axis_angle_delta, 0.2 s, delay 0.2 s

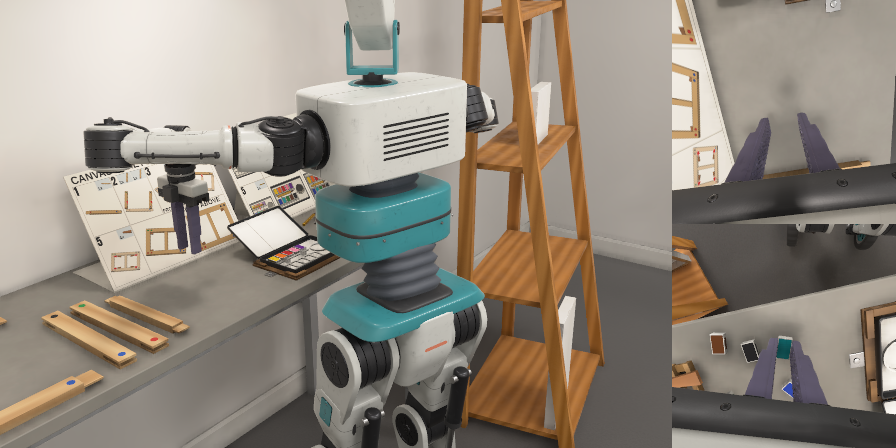R 380 -224 29, 0 0 -100, 10 99 0, 18. L 400 301 107, 0 0 -100, -97 -25 0, 38. Base. Camera -1095 903 745, 77 -53 -35, -58 -82 -4

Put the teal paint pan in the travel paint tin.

right position: -0.7 3.9 2.5; rotation: 0.03 -0.02 1.00 3.2; gripper: 1.3
left position: 0.0 0.0 0.0
base: 0.0 0.0 0.0
